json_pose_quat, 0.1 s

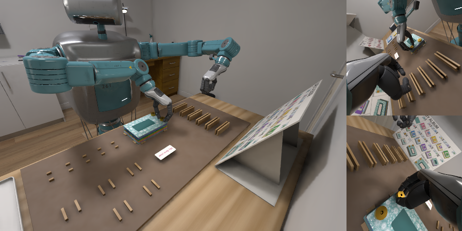R 493 47 864, -1 0 -100, 93 36 -1, 16, tips 16 29 124, 24 59 125, 6 61 126. L 572 257 942, 0 0 -100, -1 100 0, 2, tips 18 -35 106, 18 -59 108, 6 -44 74. Base. Camera 932 -350 1230, -59 62 -52, 71 70 4
{"right": {"position": [0.493, 0.047, 0.864], "rotation": [0.005, -0.564, -0.826, 0.001], "gripper": 0.016, "thumb": [0.016, 0.029, 0.124], "index": [0.024, 0.059, 0.125], "middle": [0.006, 0.061, 0.126]}, "left": {"position": [0.572, 0.257, 0.942], "rotation": [0.002, -0.005, 1.000, 0.001], "gripper": 0.002, "thumb": [0.018, -0.035, 0.106], "index": [0.018, -0.059, 0.108], "middle": [0.006, -0.044, 0.074]}, "base": [0.000, 0.000, 0.000]}

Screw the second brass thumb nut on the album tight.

{"right": {"position": [0.492, 0.046, 0.863], "rotation": [0.002, -0.750, -0.662, 0.003], "gripper": 0.002, "thumb": [0.016, 0.038, 0.122], "index": [0.023, 0.054, 0.124], "middle": [0.006, 0.052, 0.122]}, "left": {"index": [0.018, -0.060, 0.108]}}
